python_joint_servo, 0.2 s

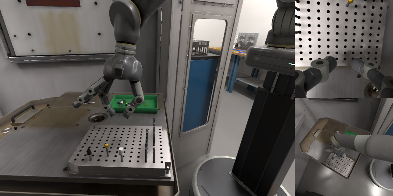R joints -14 51 -35 89 36 53 -31, 716 -71 119, 19 10 -98, 89 -44 13, 24, tips 0 -25 176, 30 125 157, 0 23 178, -30 123 158. Torso joints 852. Base. Camera 806 362 359, -36 -84 -41, -92 40 0
arm.servo_j([-0.253, 0.898, -0.607, 1.556, 0.634, 0.927, -0.549])
arm.gripper.move(0.024)
arm.move_thumb(0.000, -0.025, 0.176)
arm.move_index(0.030, 0.125, 0.157)
arm.move_middle(0.000, 0.023, 0.178)
arm.move_ring(-0.030, 0.123, 0.158)
torso.move(0.852)
base.move(0.000, 0.000, 0.000)

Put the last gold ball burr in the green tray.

arm.servo_j([-0.169, 0.922, -0.498, 1.496, 0.747, 0.975, -0.656])
arm.move_index(0.030, 0.124, 0.158)
arm.move_ring(-0.030, 0.125, 0.156)
